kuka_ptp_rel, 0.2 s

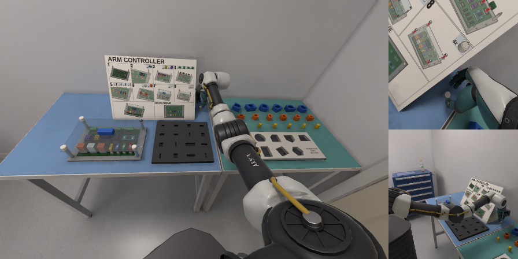R joints 63 31 43 28 -64 -17, 661 -535 39, 0 0 -100, 99 -12 0, 32, tips 15 23 124, 24 70 125, 6 70 125, -10 40 66, -22 39 59. Torso joints 221. Base. Head -36 40. Camera 136 -55 574, 51 -45 -73, -58 -81 9

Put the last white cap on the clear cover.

PTP_REL {A1 -0.79, A2 0.13, A3 1.39, A4 0.14, A5 -0.54, A6 0.56}
